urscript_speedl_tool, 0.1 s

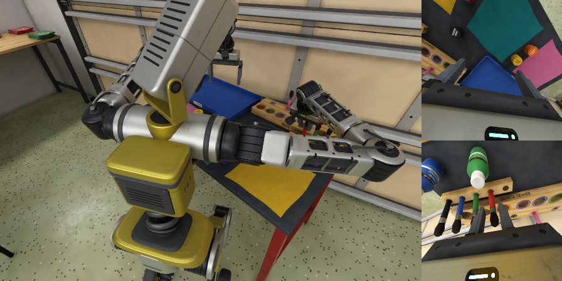R 375 535 685, 29 91 30, -71 0 70, 29. L 47 392 830, 0 100 0, -96 0 27, 110. Base. Camera 648, -2 66 75, 100 3 0

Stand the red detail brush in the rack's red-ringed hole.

speedl(in_tool([0.002, -0.005, 0.078, 0.00, 0.00, 0.00]), a=5) # right
rq_move(188) # right
speedl(in_tool([0.000, 0.000, 0.000, 0.00, 0.00, 0.00]), a=5) # left
rq_move(0) # left
set_base([0.000, 0.000, 0.00])
